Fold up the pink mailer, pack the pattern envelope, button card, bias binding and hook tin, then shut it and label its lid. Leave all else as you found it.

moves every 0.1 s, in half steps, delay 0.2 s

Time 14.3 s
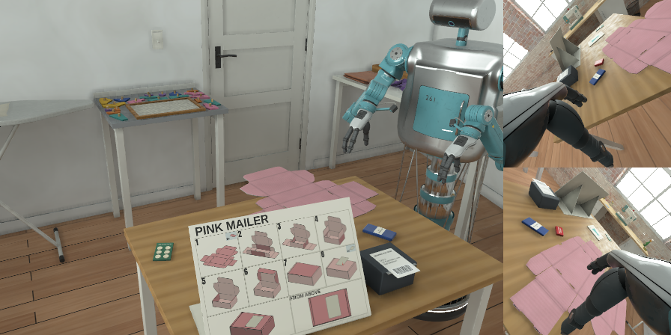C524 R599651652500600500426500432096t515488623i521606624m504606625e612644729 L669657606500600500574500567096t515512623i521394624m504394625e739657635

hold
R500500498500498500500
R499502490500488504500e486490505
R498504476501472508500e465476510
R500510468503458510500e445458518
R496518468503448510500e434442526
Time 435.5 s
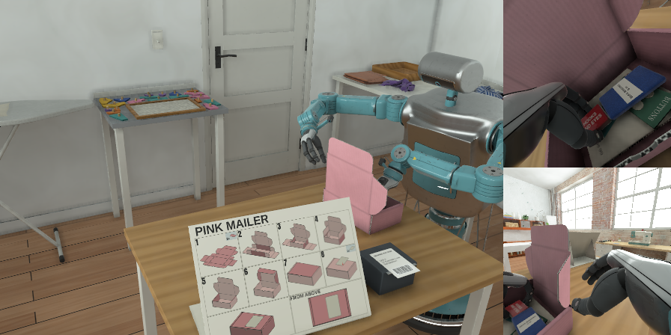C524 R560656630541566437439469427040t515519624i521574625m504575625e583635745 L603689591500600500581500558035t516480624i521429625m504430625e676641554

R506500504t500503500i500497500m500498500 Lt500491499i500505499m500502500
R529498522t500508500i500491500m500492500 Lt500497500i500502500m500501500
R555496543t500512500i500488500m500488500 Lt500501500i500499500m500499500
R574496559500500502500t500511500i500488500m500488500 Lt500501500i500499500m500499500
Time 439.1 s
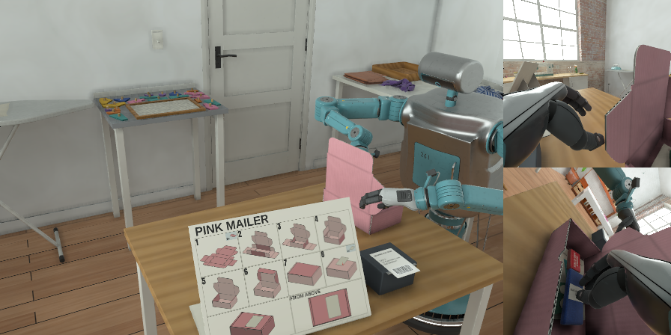C524 R593681610476596484513487402008t515536624i521558625m504558625e575632709 L590659552458566562591531529049t515486624i521421626m504421625e702649543

R500524500 Lt500498500i500502500m500501500
R500520500 L502500502t500501500m500502500e504494498
R500514500 L511500509i500498500e516494495
Rt502499501 L517502517e524496492
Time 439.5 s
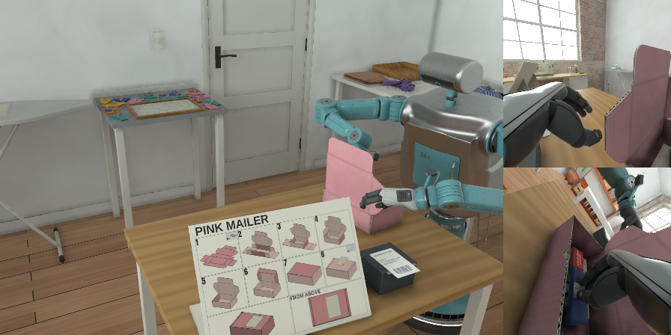C524 R593684610476596484513486402007t514536624i521558625m504558625e576634709 L590659553458566562591531529038t515478624i521426625m504424625e702649543

L519502521
L519502521
Rt504498501 L521502521
L523502521
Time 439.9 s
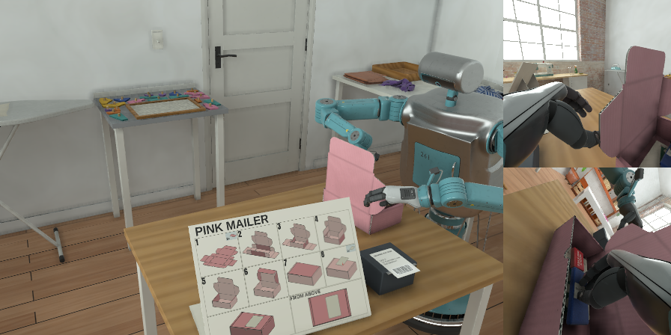C524 R593684610475596484513486402007t513536624i521558625m504558625e576634709 L594659556458567561591531529041t515481624i521425625m504425625e706648542

Rt504498501 L524500523
Rt504498501 L522498529t501502500
Rt504498501 L518500533t502504500
Rt505498501 L510500537
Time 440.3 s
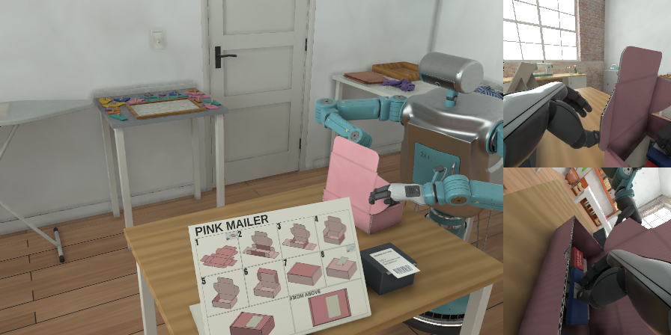C524 R593684610475596484513487402007t514536624i521558625m504558625e576634709 L599659561457567561591531529039t514479624i521425625m504425625e712648541

L503500540t503505501
L495500540t504505501
L488502539t504505501
Rt505498501 L484500537t504504501
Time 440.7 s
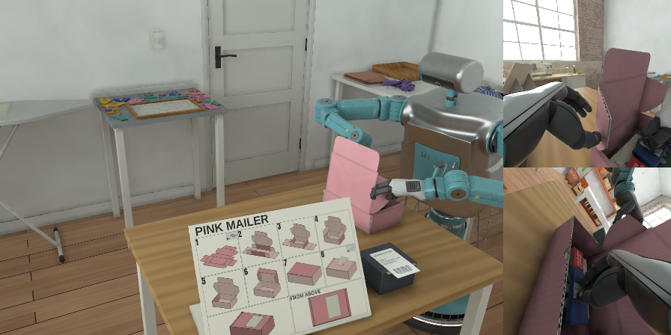C524 R593684610475595484513487402008t514536624i521558625m504558625e576634709 L601659569458567561591531529040t513481624i521425625m504425625e715647540

L480500531e480488499
L480500525t503501500e478492501
Rt506498501 L481502519t501496499i500502500m500501500
L485502511t500491499i500504500m500502500
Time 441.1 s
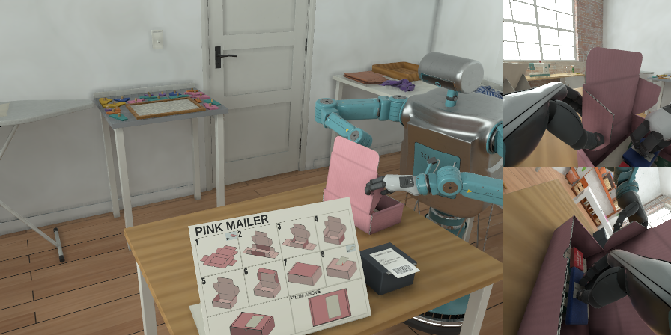C524 R593684610475595484513487402008t514536624i521558625m504558625e576634709 L598659575458567561591531529045t515485625i521424625m504425625e712646540

L501500486
L518498465t500493499i500505499
Rt506497501 L516498469m500502499
L505498486m500502500
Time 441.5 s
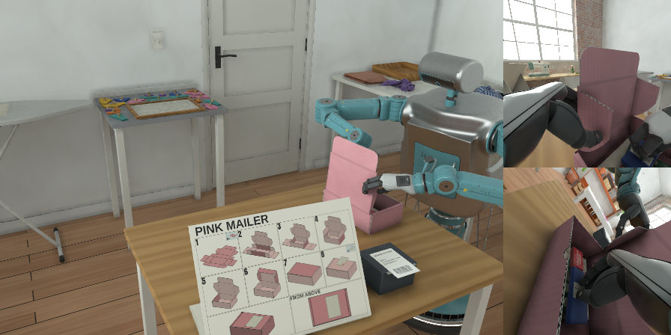C524 R593684610475595484513486402007t515536624i521558625m504558625e576634709 L597659575458567562591531529039t515479624i521425625m504427625e709646541

Lt500499500i500502500m500501500
Lt500500501
L502500496t501499500i500502500
R500514502 L516492473t501491498i500508499m500503499
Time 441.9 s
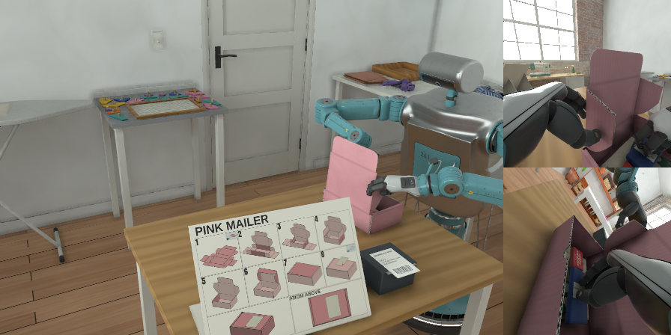C524 R593684610475595484513486402007t515536624i521558625m504558625e576634709 L599658573458566562591531529034t515477624i521426625m504429625e712646540

R500512502 L531482448496498498500t501488497i500509498m500504499
R500512500t505496501 L532466444490492493500t501488497i500510498m500505499
L523454456481486485500t501491498i500507498m500505499
L512452475477484481500t501493499i500506500m500504500
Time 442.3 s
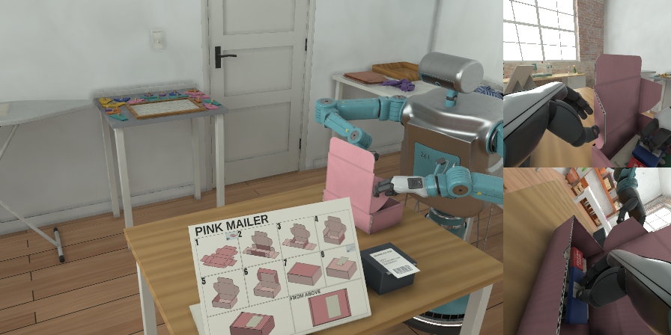C524 R593684610475595484513487402007t515536624i521558625m504558625e576634709 L603656565458568560591531529021t516468622i521434624m504431624e715645540

L505456488475482480500t499509503i500495502m500498501e488442495
L498458498475482480500t499502502i500499501m500500501
L494458502475482480500t499511503i500495501m500498501
L494460504477482479500i500498501m500499501
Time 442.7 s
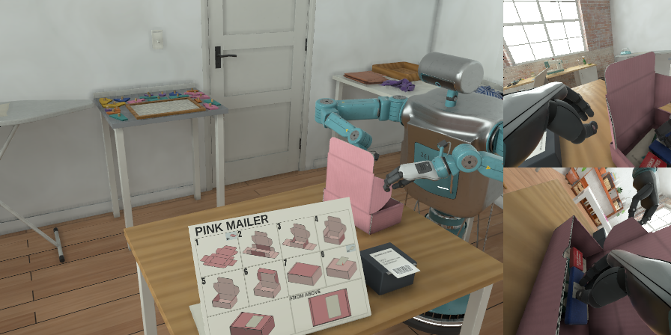C524 R593684610475595484513486402008t515535624i521558625m504558625e575634709 L606647560462582542590524536016t516466622i521436624m504434624e716634538

Rt504497502 L492462507477484481500
L491462511475484482500
L489462513475482480500
L487464517475482480500
